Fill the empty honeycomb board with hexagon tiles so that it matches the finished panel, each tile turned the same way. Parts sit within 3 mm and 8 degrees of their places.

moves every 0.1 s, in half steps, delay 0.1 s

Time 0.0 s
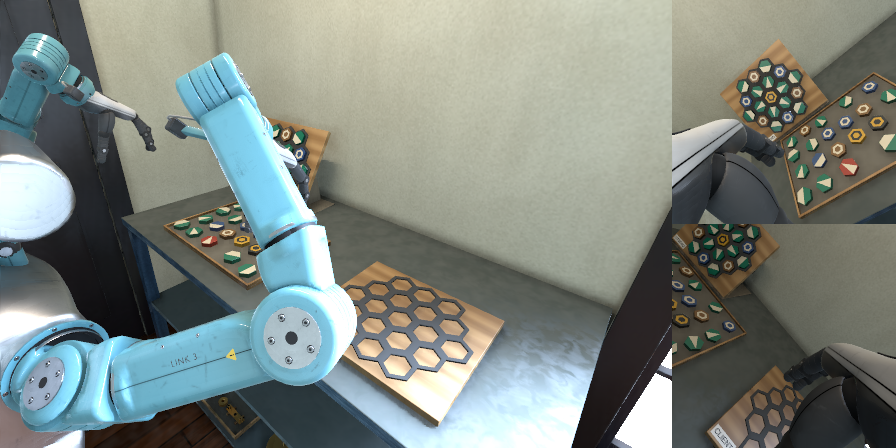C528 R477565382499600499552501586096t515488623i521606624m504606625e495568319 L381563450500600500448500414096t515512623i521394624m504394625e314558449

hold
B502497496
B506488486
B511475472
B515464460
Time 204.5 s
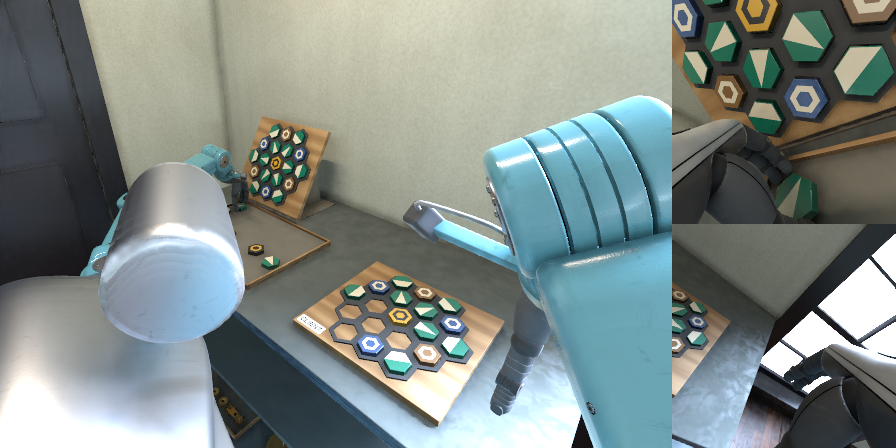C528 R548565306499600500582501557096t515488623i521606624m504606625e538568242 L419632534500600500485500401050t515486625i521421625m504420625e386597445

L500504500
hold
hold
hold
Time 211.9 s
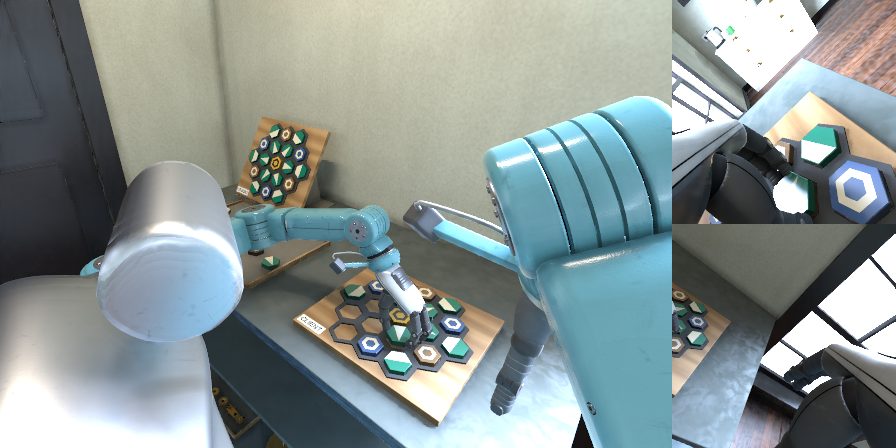C528 R548565306499600500582501557096t515488623i521606624m504606625e538568241 L535629380501600500424500565039t514480625i521427625m504426625e458599431

L500504500
L500504500
hold
L500502500
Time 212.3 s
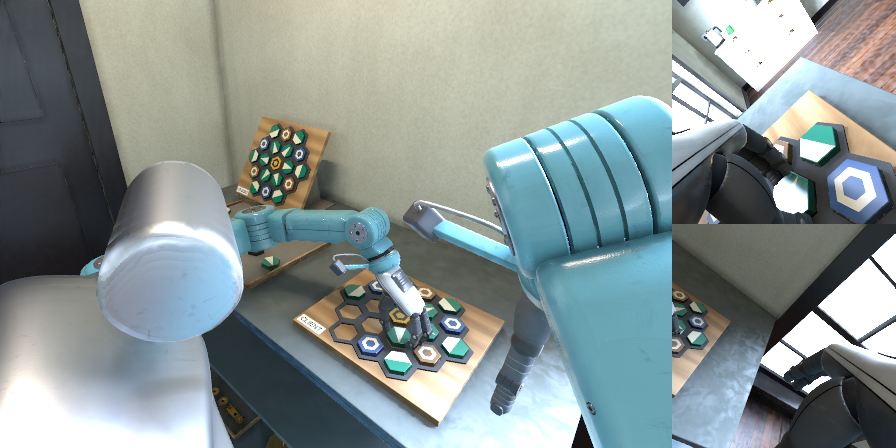C528 R548565306499600500582501557096t515488623i521606624m504606625e538568241 L535630380501600500424500565039t514480625i521427625m504426625e458600431

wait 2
Lt501493499i500504499m500502499
Lt501500500i500501500m500501500
Lt500501500i500499500m500499500
Lt500502500i500499500m500498500
L500502500t500502500i500498500m500497500
Lt500502500i500498500
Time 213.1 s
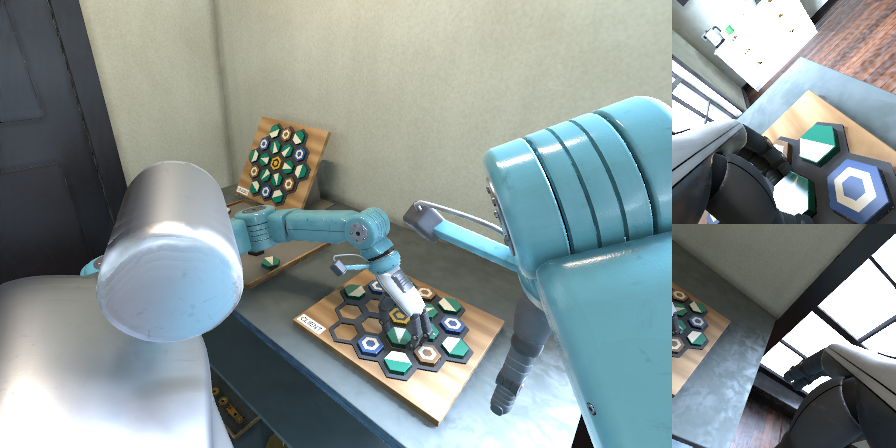C528 R548565306499600500582501557096t515488623i521606624m504606625e538568241 L535630380500600500424500565042t514482625i521425625m504425625e458600431

Lt500503500i500498500m500498500
Lm500498500
Lt500503500
Lm500498500
hold
Lt500502500
Lm500498501
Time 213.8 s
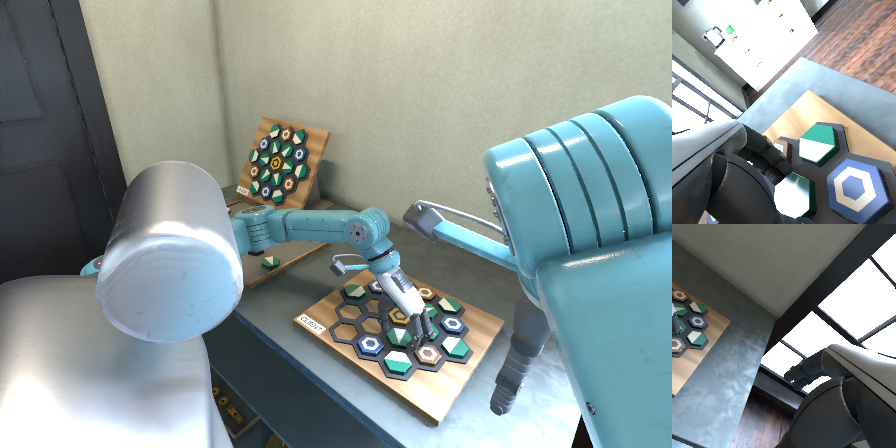C528 R548565306499600500582501557096t515488623i521606624m504606625e538568241 L535630380501600500424500565047t514484624i521423625m504423625e458600431

L500498500500500502500
L500494502
L500484502t500499500i500501500m500498500
L500474500t500499500m500500499
L496474502m500502500
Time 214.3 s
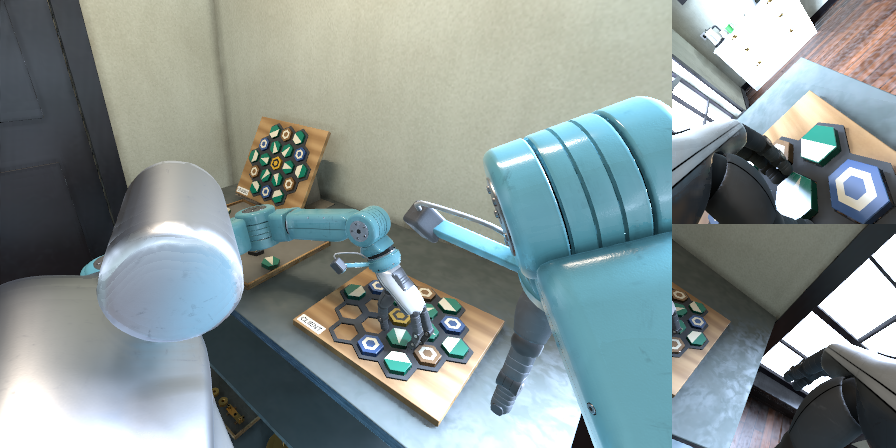C528 R548565306499600500582501557096t515488623i521606624m504606625e538568241 L535629380500600500424500565049t514486624i521423625m504421626e458599431

L490480508500498500500t501499500m500502500
L478484518t501499500
L464488528500496500500
L450492538500494500500e448496538
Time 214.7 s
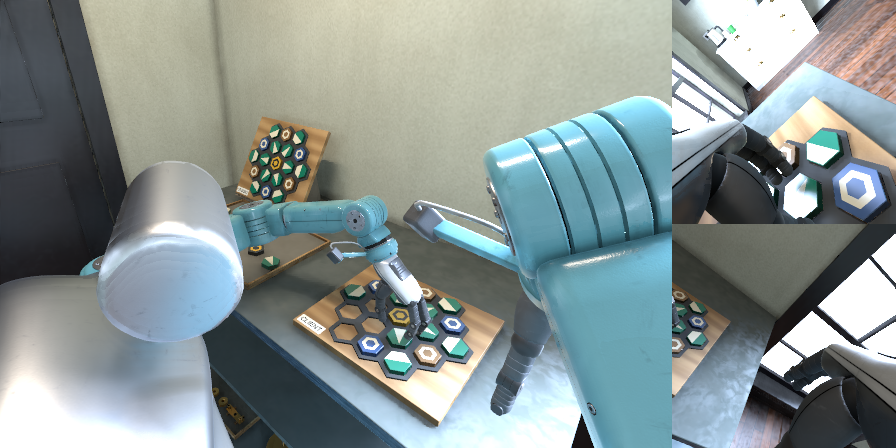C528 R548565306499600500582501557096t515488623i521606624m504606625e538568241 L532624382500600500424500565046t515485624i521423625m504423625e456597432

L438494549500494500500t500499500
L427494557500494500500
L417496563500492500500
L411496567500490502500
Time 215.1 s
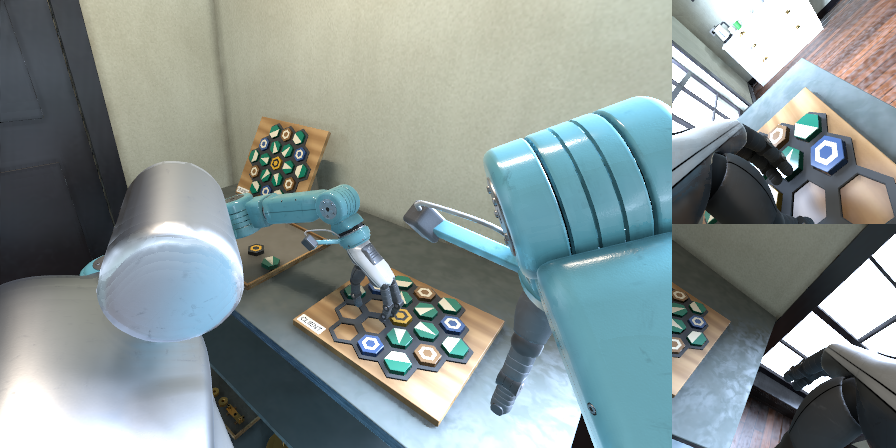C528 R548565306499600500582501557096t515488623i521606624m504606625e538568241 L519622392501600500421500561046t515484624i521423625m504423625e442597441

L409496569500490502500e396500531
L409496571500490502500
L407496573500492502500
L407498571500492502500
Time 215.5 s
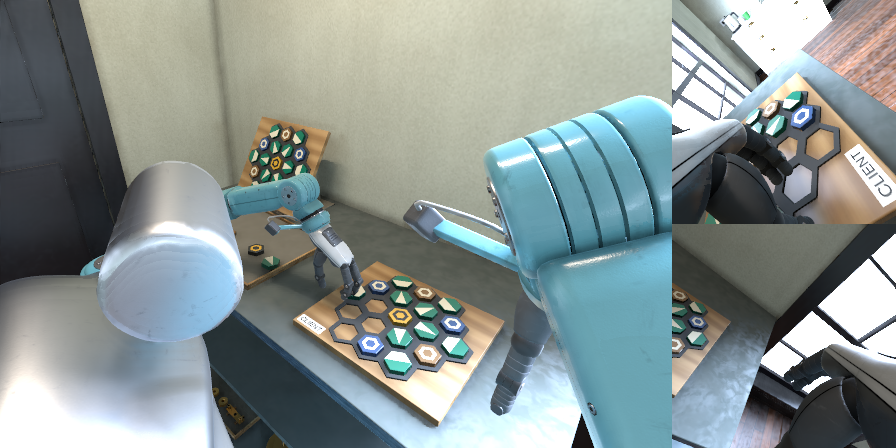C528 R548565306499600500582501557096t515488623i521606624m504606625e538568241 L502621404501600500417500556045t515484624i521423625m504423625e420598448

L409498569500490502500
L409498567500490502500
L409500567500492502500
L411500569500492500500
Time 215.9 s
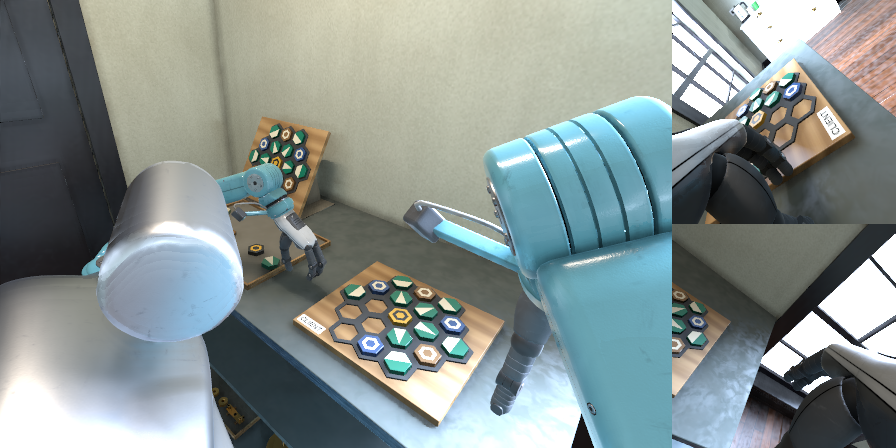C528 R548565306499600500582501557096t515488623i521606624m504606625e538568241 L480621421500600500413500549045t515484624i521423625m504423625e395599448

L411498569498490500500
L411500567500490502500
L411502567500490502500
L411504567500490502500e432490457
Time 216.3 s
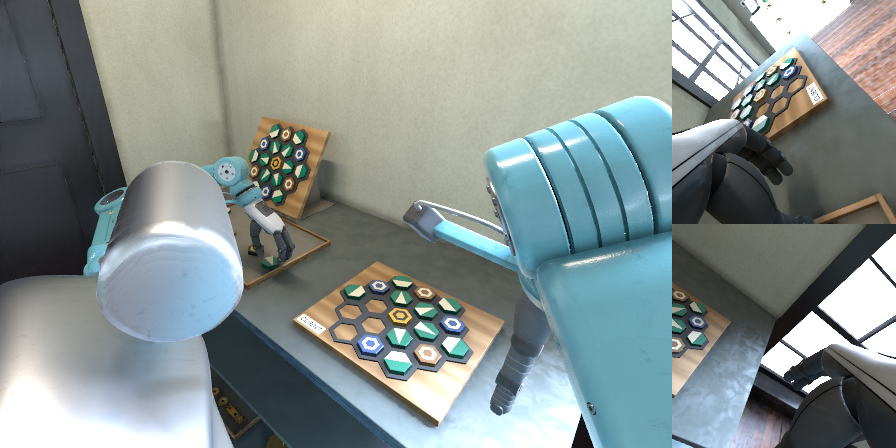C528 R548565306499600500582501557096t515488623i521606624m504606625e538568241 L461621436501600500410501543045t515484624i521423625m504423625e374596440

L413506565500490502500
L415506567500492502500
L413504569500492502500e462496468
L411504569500490500500
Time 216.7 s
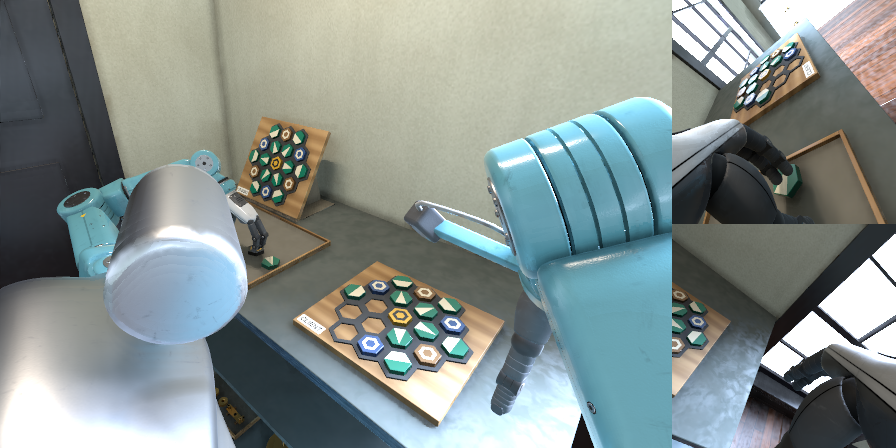C528 R548565306499600500582501557096t515488623i521606624m504606625e539569242 L442622450500600500407500536045t515484624i521423625m504423625e360594431

L411502569500490500500
L409500569502490502500
L409502567502490502500
L413502565500492502500
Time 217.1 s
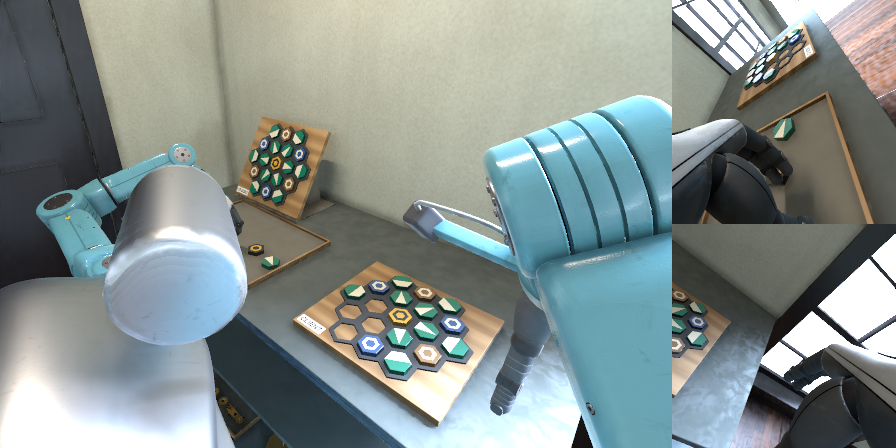C528 R548565306499600500582501557096t515488623i521606624m504606625e539569242 L422622465501600500404501530045t515484624i521423625m504423625e355593425

L419504563500492502500
L429506557500492502500
L440508551500492502500
L452508542
